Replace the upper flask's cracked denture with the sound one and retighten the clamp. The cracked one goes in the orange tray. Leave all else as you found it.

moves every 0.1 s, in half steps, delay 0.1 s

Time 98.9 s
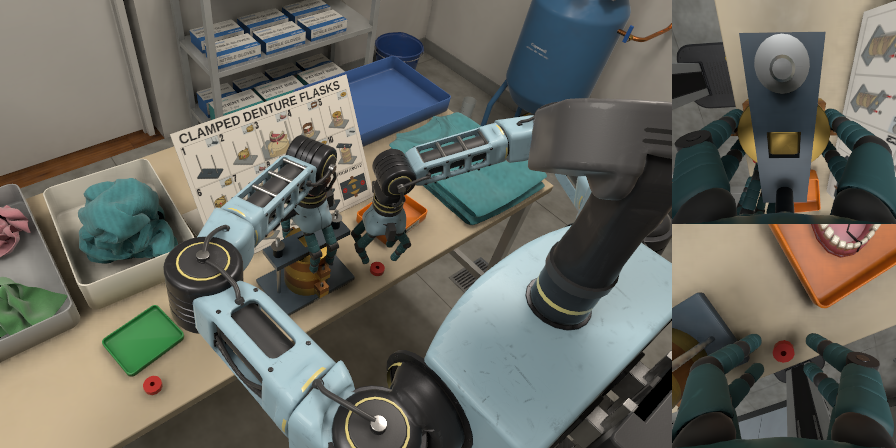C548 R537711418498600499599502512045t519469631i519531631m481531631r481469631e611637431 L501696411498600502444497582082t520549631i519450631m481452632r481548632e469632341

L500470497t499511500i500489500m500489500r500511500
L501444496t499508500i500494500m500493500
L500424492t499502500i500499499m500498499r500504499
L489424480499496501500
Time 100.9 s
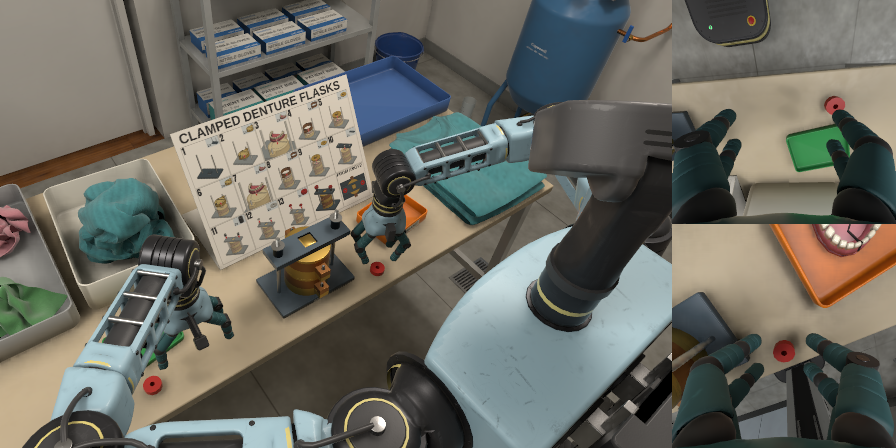C548 R536711418498600499599502512045t519469631i519531631m481531631r481469631e611637431 L449704361498600499417498444100t519558631i519442631m481443631r481558631e448633284

L440540435499466501500
L455528454
L468518470
L482508484
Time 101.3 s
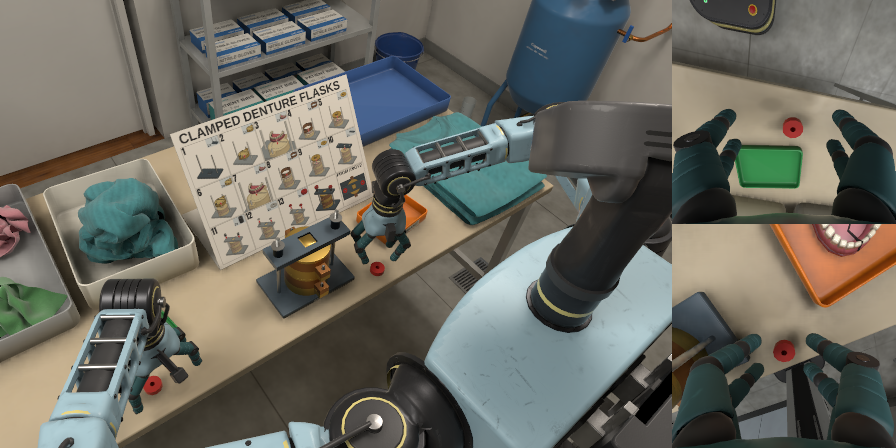C548 R536711418498600499599502512045t519469631i519531631m481531631r481469631e611637431 L438711349499600498433498426100t519558631i519442631m481443631r481558631e450634275

L493502493
hold
hold
hold
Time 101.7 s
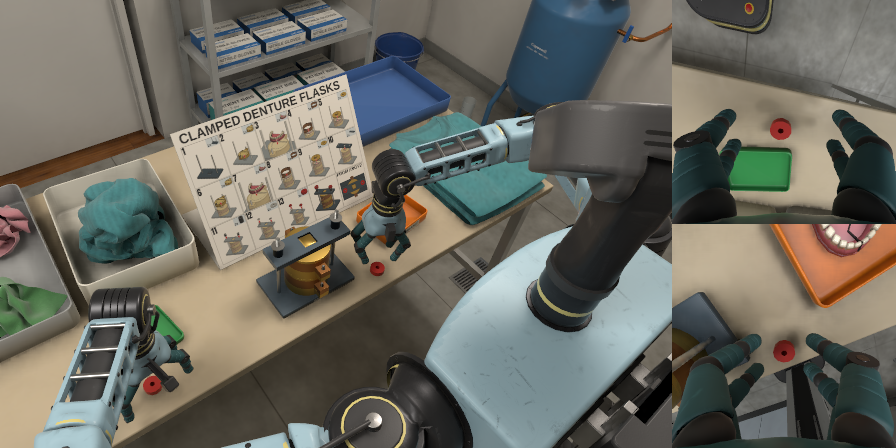C548 R536711418498600499599502512045t519469631i519531631m481531631r481469631e611637431 L435712347499600497433497426100t519558631i519442631m481443631r481558631e450634274

hold
hold
L503500503
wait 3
R501510501 L504504499t500497500i500503500m500504500r500496500
